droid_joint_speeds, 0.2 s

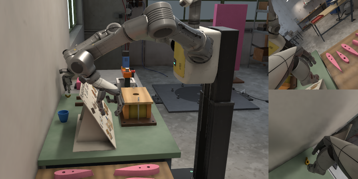R joints 86 41 -115 49 -99 62 -80, 784 -361 853, 0 0 -100, 44 -90 0, 21, tips 14 25 134, 17 77 135, 6 47 80, -11 44 72. L joints 106 69 -120 97 134 -92 -148, 526 410 1003, 0 0 -100, 100 3 0, 36, tips 14 -25 134, 25 -77 136, 7 -77 135, -11 -44 71. Torso joints 723. Base. Camera 564 1466 1448, -12 -94 -31, -99 12 1

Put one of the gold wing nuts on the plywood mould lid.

[-0.09, -0.10, 0.00, -0.13, 0.01, 0.02, 0.07, 0.80, 0.000, 0.000, 0.000, 0.000, 0.000, 0.000, 0.000, 0.000, 0.000, 0.000, 0.000, 0.000, 0.00, 0.00, 0.00, -0.01, 0.00, 0.00, 0.00, 0.64, 0.000, 0.000, 0.000, 0.000, 0.000, 0.000, 0.000, 0.000, 0.000, 0.000, 0.000, 0.000, 0.000, 0.000, 0.000, 0.00]
